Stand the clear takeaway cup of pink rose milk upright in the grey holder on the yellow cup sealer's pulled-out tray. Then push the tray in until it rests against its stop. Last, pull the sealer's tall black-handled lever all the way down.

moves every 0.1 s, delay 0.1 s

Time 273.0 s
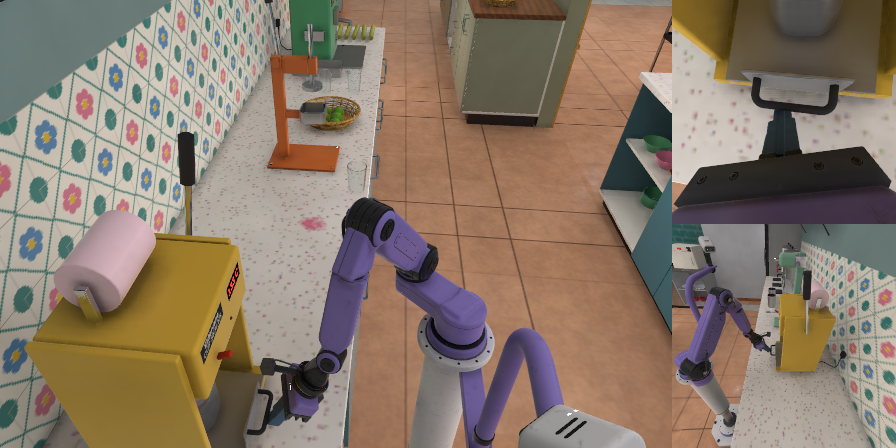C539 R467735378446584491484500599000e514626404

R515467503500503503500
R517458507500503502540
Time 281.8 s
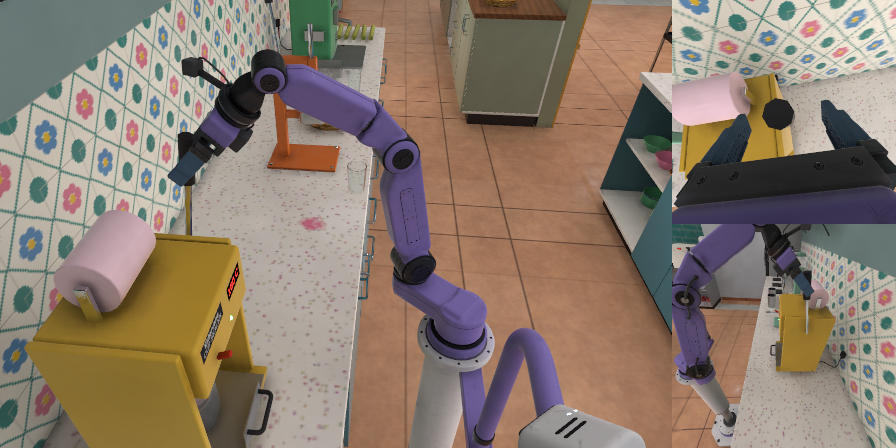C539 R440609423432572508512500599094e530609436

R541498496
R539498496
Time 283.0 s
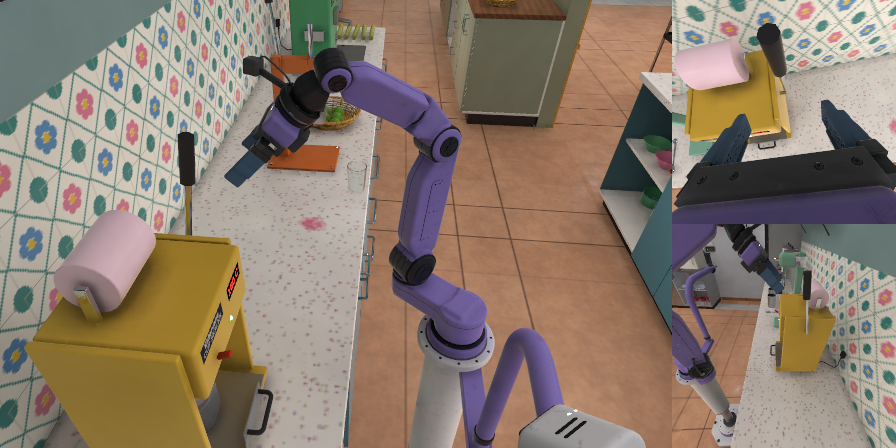C539 R460608421432573508512500599094e545608442

hold
hold
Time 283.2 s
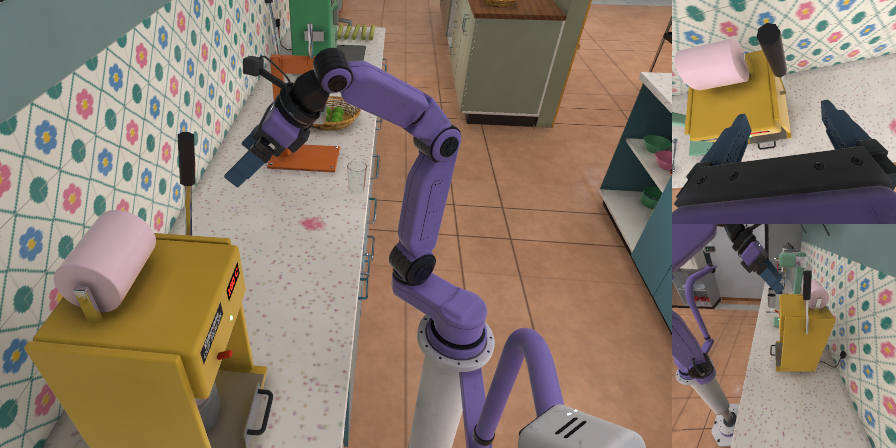C539 R460608421432573508512500599094e545608442

hold
hold
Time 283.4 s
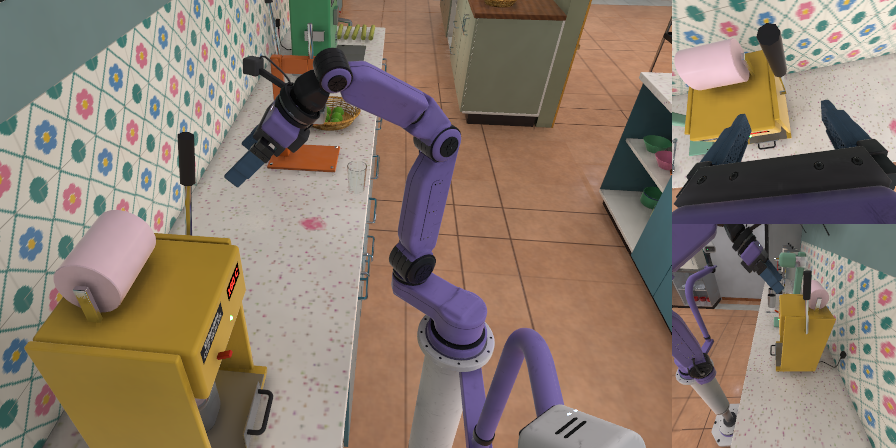C539 R460608421432573508512500599094e545608442

hold
hold
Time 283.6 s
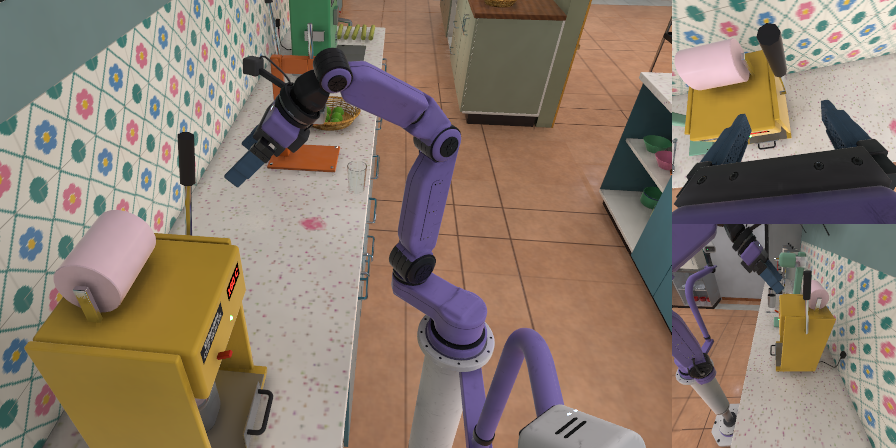C539 R460608421432573508512500599094e545608442

hold
hold
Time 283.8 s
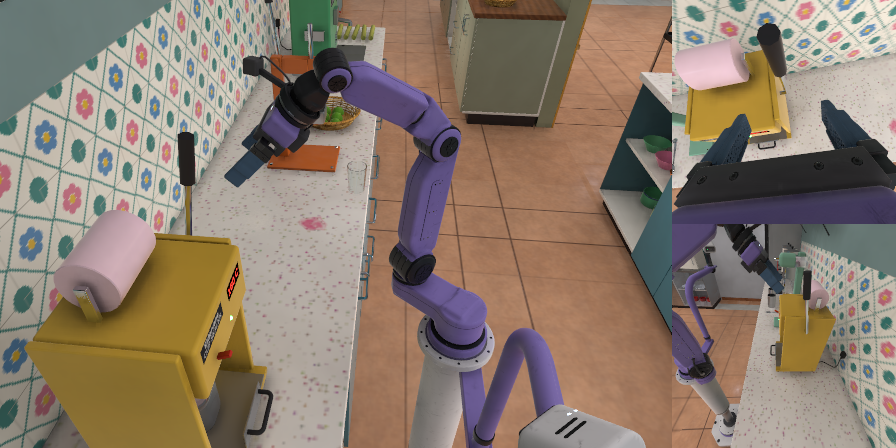C539 R460608421432573508512500599094e545608442

done
